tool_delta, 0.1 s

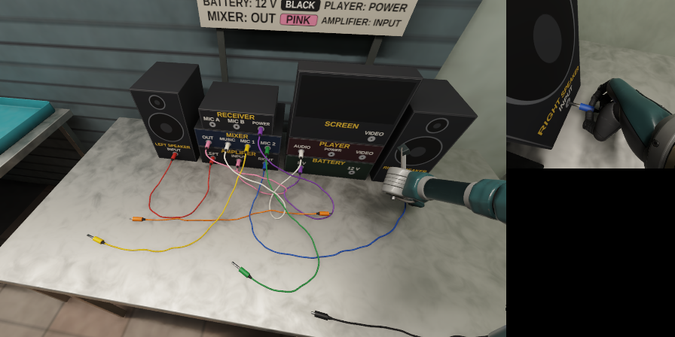R 505 631 464, 9 85 51, 98 1 -19, 2, tips 18 34 107, 19 56 108, 7 45 62, -10 43 56, -22 42 51. Base. Camera 652, 0 74 67, 100 0 0

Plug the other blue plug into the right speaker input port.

R502500499500500500498t501509495i501491495m500499501r500499500l500500500 B500500500
